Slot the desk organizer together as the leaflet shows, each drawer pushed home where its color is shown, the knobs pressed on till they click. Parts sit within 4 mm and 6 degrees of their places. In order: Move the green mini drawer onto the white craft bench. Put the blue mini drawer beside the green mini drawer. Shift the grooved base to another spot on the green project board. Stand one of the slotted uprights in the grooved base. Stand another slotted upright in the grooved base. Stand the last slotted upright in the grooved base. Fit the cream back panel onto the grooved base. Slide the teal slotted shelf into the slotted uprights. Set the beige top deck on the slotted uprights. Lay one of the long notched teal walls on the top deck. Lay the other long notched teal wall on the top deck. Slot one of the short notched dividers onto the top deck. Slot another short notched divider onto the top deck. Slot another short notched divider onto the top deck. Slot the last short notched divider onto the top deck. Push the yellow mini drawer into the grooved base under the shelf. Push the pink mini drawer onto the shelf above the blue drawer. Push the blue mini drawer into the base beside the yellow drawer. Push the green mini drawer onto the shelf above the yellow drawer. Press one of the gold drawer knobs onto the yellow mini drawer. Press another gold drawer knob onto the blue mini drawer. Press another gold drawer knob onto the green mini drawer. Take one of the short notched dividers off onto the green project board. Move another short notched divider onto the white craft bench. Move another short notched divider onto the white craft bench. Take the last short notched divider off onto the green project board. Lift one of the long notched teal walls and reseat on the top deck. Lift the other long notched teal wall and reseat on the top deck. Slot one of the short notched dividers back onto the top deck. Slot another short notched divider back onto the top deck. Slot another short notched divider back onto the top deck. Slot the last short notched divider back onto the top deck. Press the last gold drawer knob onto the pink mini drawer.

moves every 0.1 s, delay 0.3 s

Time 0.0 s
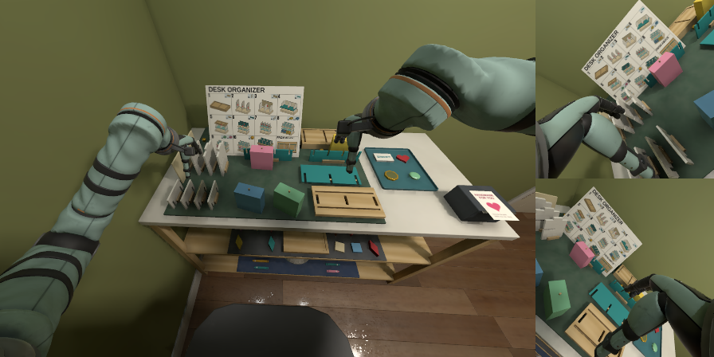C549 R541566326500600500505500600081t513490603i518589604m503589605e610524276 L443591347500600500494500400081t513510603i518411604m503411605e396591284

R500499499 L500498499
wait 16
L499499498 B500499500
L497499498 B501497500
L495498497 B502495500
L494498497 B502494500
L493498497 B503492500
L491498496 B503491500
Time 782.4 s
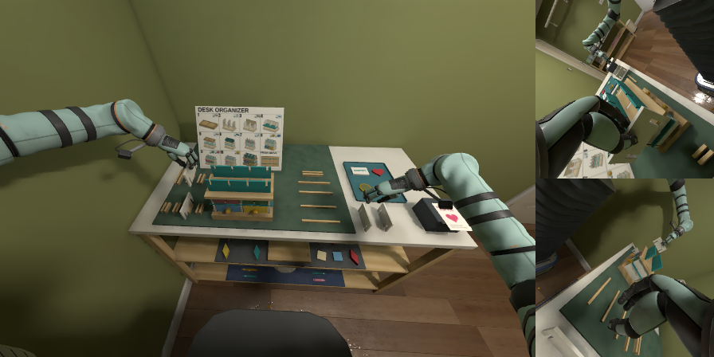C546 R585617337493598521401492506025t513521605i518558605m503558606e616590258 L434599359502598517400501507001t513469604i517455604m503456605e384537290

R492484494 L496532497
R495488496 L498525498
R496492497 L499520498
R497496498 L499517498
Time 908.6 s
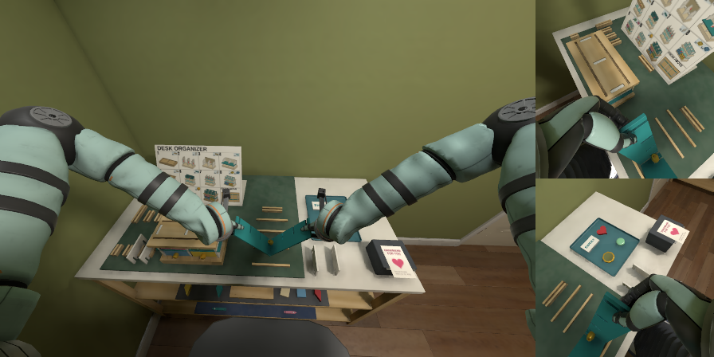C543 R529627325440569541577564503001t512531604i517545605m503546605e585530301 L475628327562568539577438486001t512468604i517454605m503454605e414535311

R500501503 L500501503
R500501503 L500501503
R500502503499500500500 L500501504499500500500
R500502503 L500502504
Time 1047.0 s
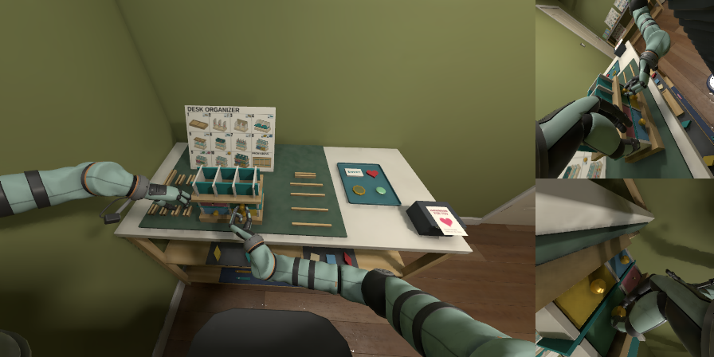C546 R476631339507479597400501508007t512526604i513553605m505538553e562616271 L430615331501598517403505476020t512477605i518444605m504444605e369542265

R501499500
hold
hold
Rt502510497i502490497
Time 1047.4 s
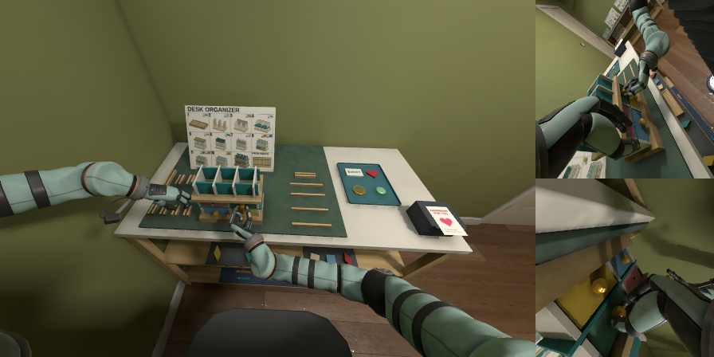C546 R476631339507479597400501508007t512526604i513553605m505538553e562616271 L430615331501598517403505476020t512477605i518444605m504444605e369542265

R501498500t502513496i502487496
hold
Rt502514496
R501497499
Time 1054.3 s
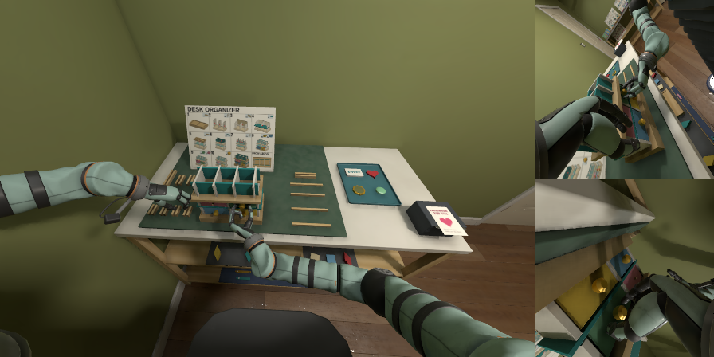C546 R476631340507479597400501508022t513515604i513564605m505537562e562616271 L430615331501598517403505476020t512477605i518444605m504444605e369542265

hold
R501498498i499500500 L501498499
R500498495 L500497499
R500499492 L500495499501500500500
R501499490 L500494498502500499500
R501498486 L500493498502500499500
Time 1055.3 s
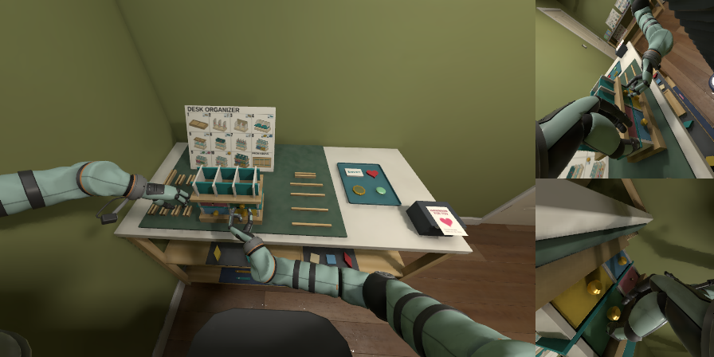C546 R476631337507479597400501508023t513515604i512564605m505537562e563617269 L430613330502598519403506476020t512477605i518444605m504444605e368542264

R525492491492501503500 L501482507505499497500
R532489492489501504500e532497492 L501478510507498497500
R538487494487502505500e536494492 L501475512508499496500
R539487498487502505500e535491493 L502476512508499496500
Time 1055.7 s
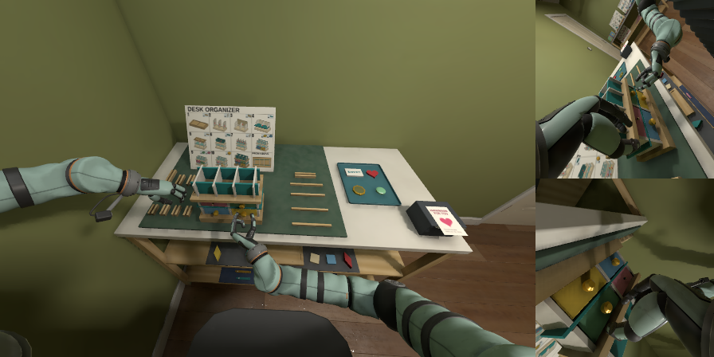C546 R480630330508485598400499508023t513515604i512564605m505537562e569619265 L429608332505597525404511476020t512477605i518444605m504444605e367540261

R538488502486502504500e533488496 L502479512507499496500
R534488507486503504500e529486501 L502483512506499496500
R530488511486503505500e525483506 L503486512506499497500
R527487515486502505500 L503490511505499498500
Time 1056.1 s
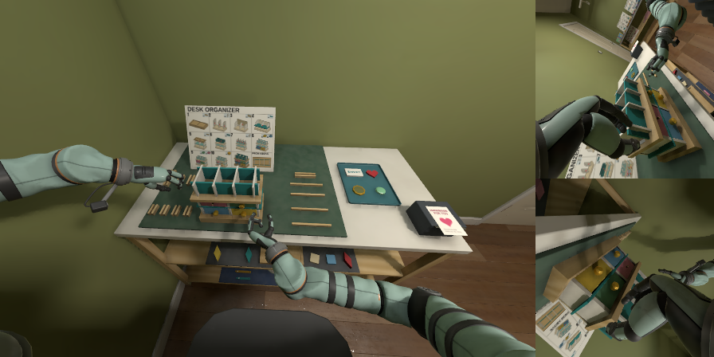C546 R495626327510504599401494510023t513515604i512564605m505537562e584616261 L429598338510593535405519476020t512477605i518444605m504444605e367538260

R524487518485502505500 L503492511505499498500
R523488519485502505500 L503493510504499498500
R522489519486502504500 L503494510504500498500
R523490520485502504500 L503494510504500498500
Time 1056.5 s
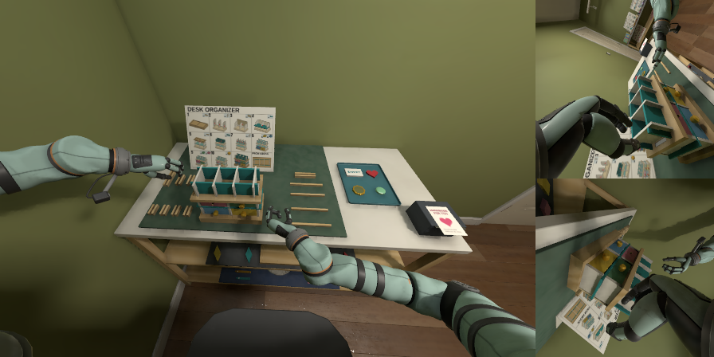C546 R509622332512527596402490515023t513515604i512564605m505537562e596608263 L430592344513589543406526476020t512477605i518444605m504444605e367538261

R523489522485502505500 L503493510504499498500
R523489522485502505500 L503493511504499498500
R523490520485502505500 L503494511504499498500
R523490520485502504500 L503494510504499499500
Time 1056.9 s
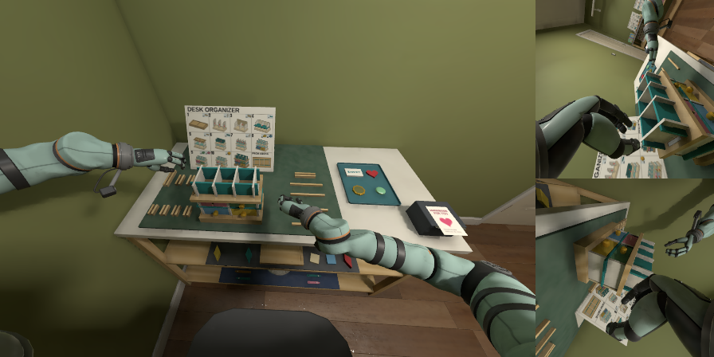C546 R519618340512548587403487520023t513515604i512564605m505537562e603597270 L431590349516586548407530477020t512477605i518444605m504444605e368541263

R523489519485501504500 L503494509504499499500
R523489519485501505500 L503494509504500498500
R523489519485502505500 L502494509504500498500
R523489519485502504500 L502494509504499498500
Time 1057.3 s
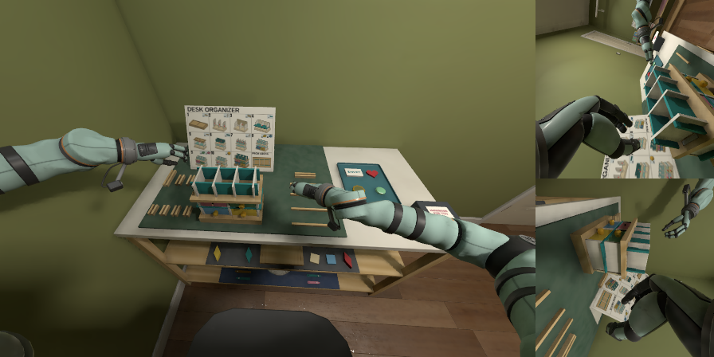C546 R529615349510567573405485527023t513515604i512564605m505537562e610581275 L432588354518583553409534478020t512477605i518444605m504444605e368543265

R522490517486502504500 L503494509503499498500
R519491515488502504500 L502495508503499498500
R515492512490501503500 L503495505503500499500
R510494507493501502500 L502496503
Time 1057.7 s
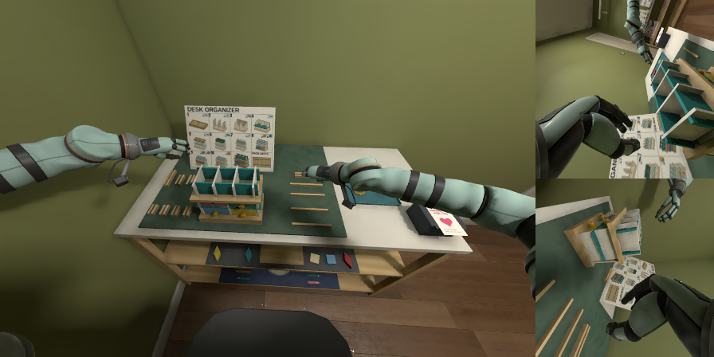C546 R538611357506582556406485532023t513515604i512564605m505537562e612562280 L434586359520579557410538479020t512477605i518444605m504444605e369545268

R506496504496501502500e497494504 L501496502501500500500
R503497501498500501500
hold
hold
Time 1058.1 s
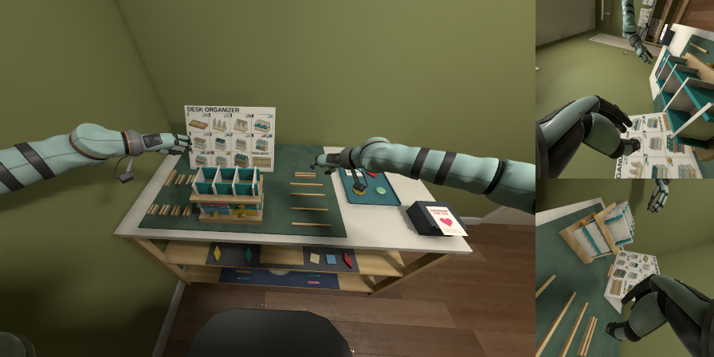C546 R545609363503590544408485536023t513515604i512564605m505537562e611553283 L434584362521577560410540480020t512477605i518444605m504444605e370547269

hold
hold
hold
L501497501501499499500
L502488509505498497500
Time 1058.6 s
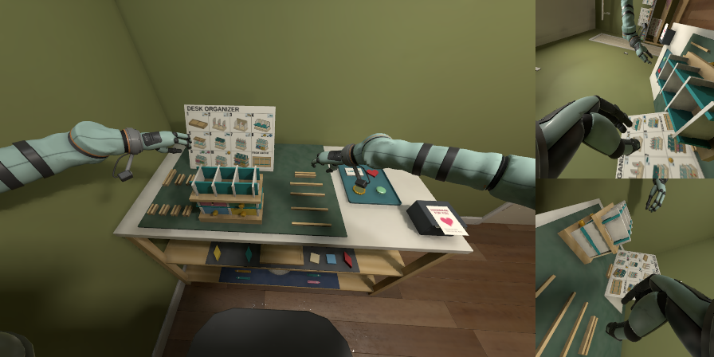C546 R546608363502591542408485536023t513515604i512564605m505537562e611551283 L434583362521577560411540480020t512477605i518444605m504444605e370546269

L503472524512494494500e505505511
R500499499 L502454539518489490500e508507517
L496437551523483486500e512512522
L486426558526476483500
L471423558524468481500e520518530
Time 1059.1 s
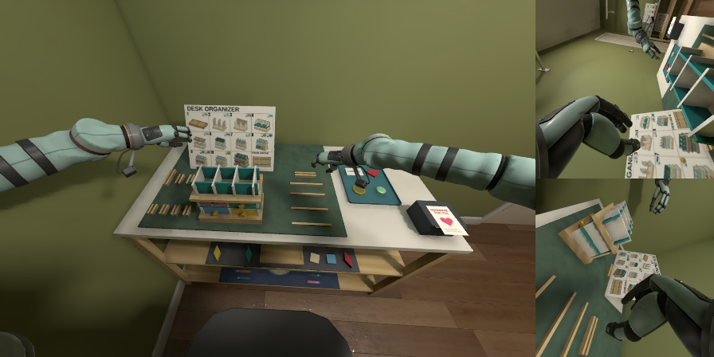C546 R546608363502591542408485536023t513515604i512564605m505537562e611551283 L435577368522570568414546480020t512477605i518444605m504444605e371548271

L455434553516462479500e524520533
L444456545505458478500e529520534
L444485535492459478500e534519533
L455516523479465480500e537518532
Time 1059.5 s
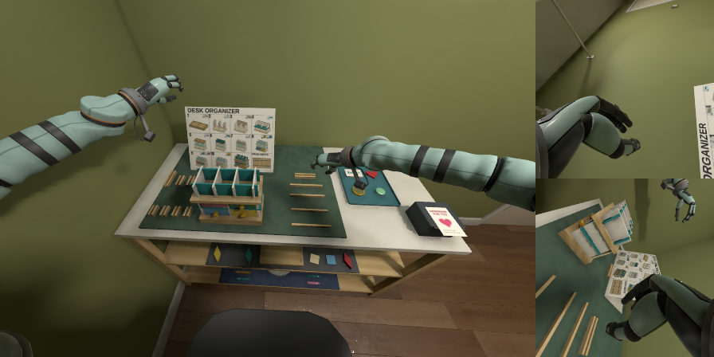C546 R546609363502591542408485536023t513515604i512564605m505537562e611552283 L428548394508539592437573474020t512477605i518444605m504444605e377554282

L474543512469474482500e538516529
L496557503463485484500e538513526
L515558496462496486500e537508522
L527553490465504488500e533506518
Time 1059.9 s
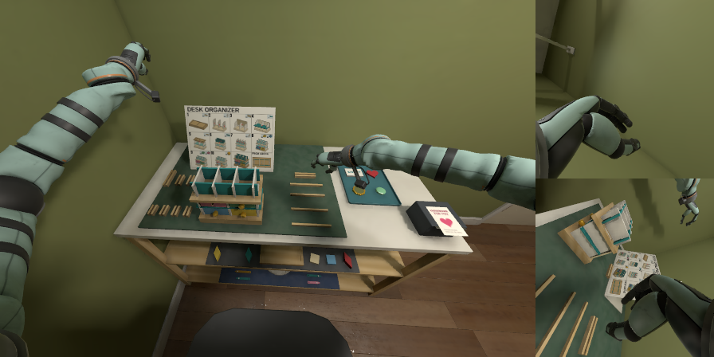C546 R546608363502591542408485537023t513515604i512564605m505537562e611551283 L404541410470553580485580442020t512477605i518444605m504444605e390560295

L529541487472508491500e526502513
L525528487480508494500e520501509
L515513491489505497500
L506504495495502499500
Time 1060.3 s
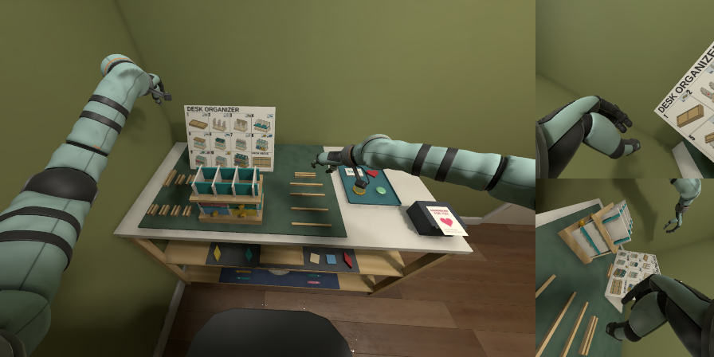C546 R546608363502591542408485537023t513515604i512564605m505537562e611551283 L408567408479591536504538408020t512477605i518444605m504444605e404565304

L501500498
L500498499500500499500
hold
hold
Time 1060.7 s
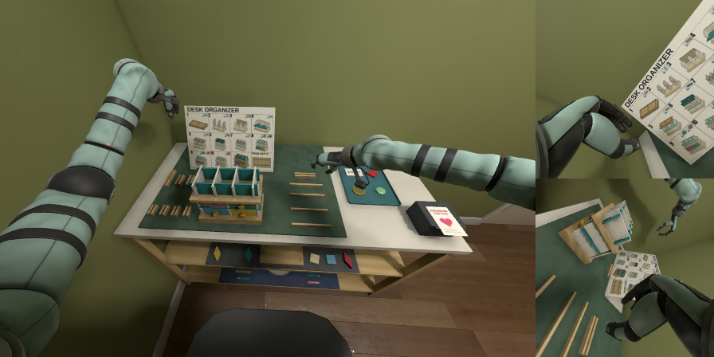C546 R546609363502591542408485536023t513515604i512564605m505537562e611551283 L415576405486597519498519402020t512477605i518444605m504444605e409566306

B502506496
B505516489
B508527482
B511538476
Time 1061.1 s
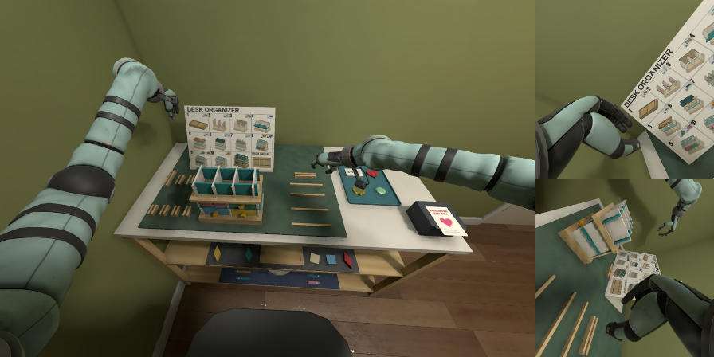C546 R546609363502591542408485536023t513515604i512564605m505537562e611551283 L415576405487597519498519402020t512477605i518444605m504444605e410565306

B513547470
B516553465
B518558462
B519561461
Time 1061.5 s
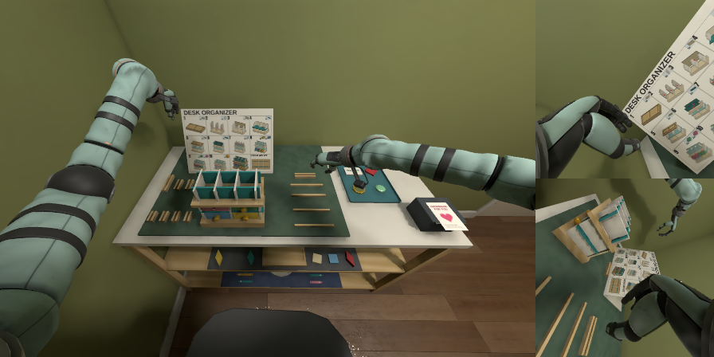C546 R545609364502591542408485536023t513515604i512564605m505537562e608551284 L414575405487597519498519402020t512477605i518444605m504444605e407565307

B519562460
L500499499 B518560461
B517556463
B516550467
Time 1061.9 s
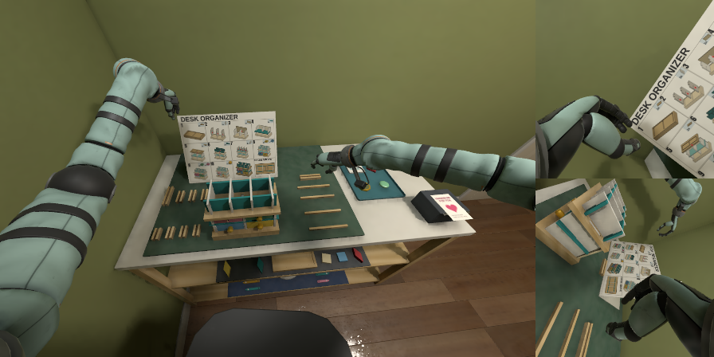C546 R546609363502591542408485536023t513515604i512564605m505537562e611551283 L415576405487597519498519402020t512477605i518444605m504444605e410565306

B513542472
B509533479
B506522486
B503510493
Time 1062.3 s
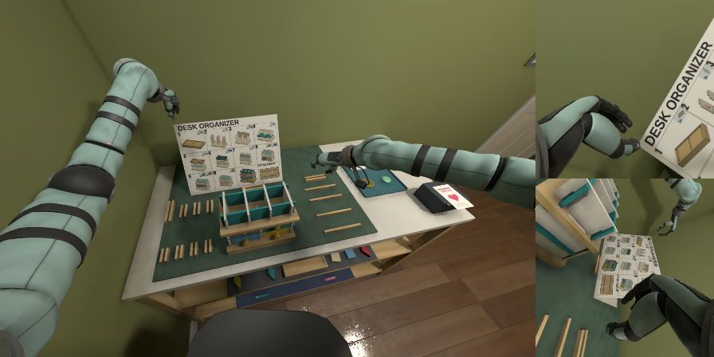C546 R546608363502591542408485537023t513515604i512564605m505537562e612551283 L416576405487597519498519402020t512477605i518444605m504444605e411565306

hold
hold
hold
hold
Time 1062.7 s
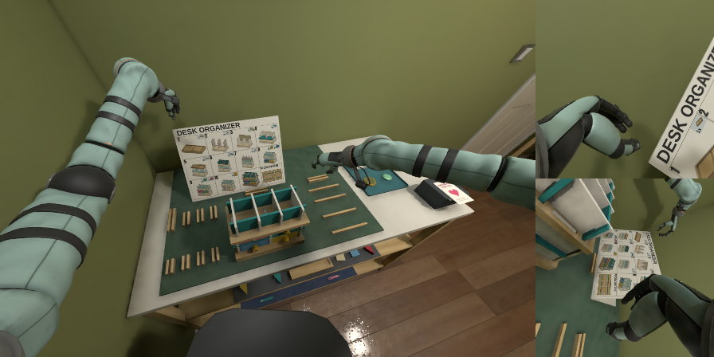C546 R547608363502591542408485537023t513515604i512564605m505537562e613551282 L416577404487597519498519402020t512477605i518444605m504444605e412565305

hold
hold
hold
hold
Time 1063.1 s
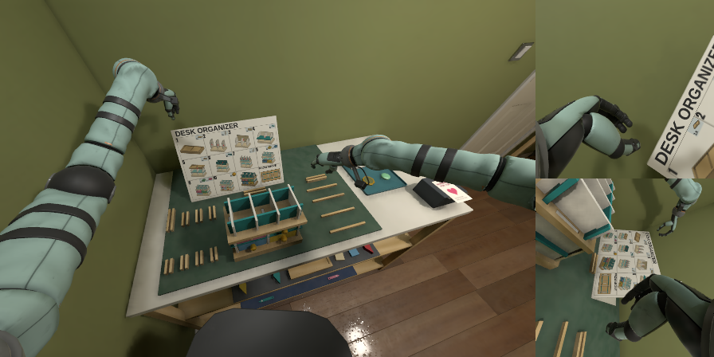C546 R546609363502591542408485536023t513515604i512564605m505537562e610551283 L415576405487597519498519402020t512477605i518444605m504444605e409565306

hold
hold
R499498499
Re500503502 Le502501502
